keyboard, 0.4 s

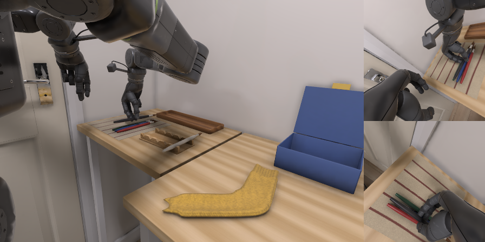R -179 231 766, 32 89 -32, -65 45 61, 9, tips 15 33 124, 24 57 125, 6 56 125, -10 41 61, -22 41 55. L -304 120 623, 0 100 0, 27 0 -96, 38, tips 15 -21 124, 24 -73 125, 6 -73 125, -10 -40 66, -21 -39 60. Base. Camera 273, 1 30 95, 100 -3 0

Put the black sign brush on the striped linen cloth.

R> a14 w12 k1 l2 x9 thumb -2 -1 0 middle 0 -1 -1 ring 0 0 -1
